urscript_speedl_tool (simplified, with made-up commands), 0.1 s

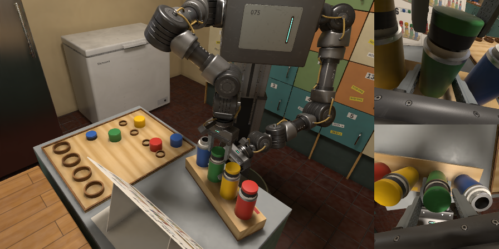R 134 602 697, 0 100 0, -75 0 66, 61. L 134 696 698, -83 37 -42, -45 0 89, 60. Base. Camera 1550, 2 57 82, 100 -3 0

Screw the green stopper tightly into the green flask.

right: speedl(in_tool([-0.001, -0.004, -0.008, -0.05, 0.01, -1.96]), a=5)
right: rq_move(115)
left: speedl(in_tool([0.000, 0.000, 0.000, 0.00, 0.00, 0.00]), a=5)
left: rq_move(140)
set_base([0.000, 0.000, 0.00])
